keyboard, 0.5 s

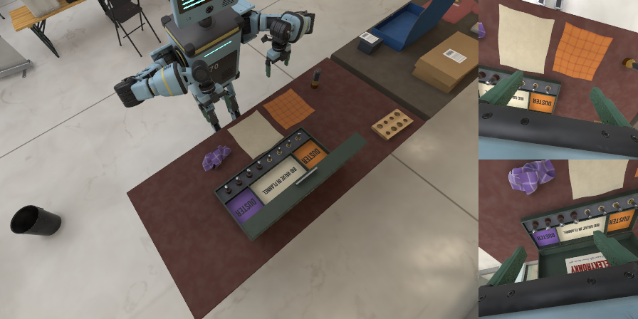R -168 832 668, 21 94 -27, 80 0 60, 110. L 121 835 929, 0 100 0, 80 0 61, 110. Base. Camera 2036, -8 89 45, 100 9 0

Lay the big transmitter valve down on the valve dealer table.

B 4 22 -0.1
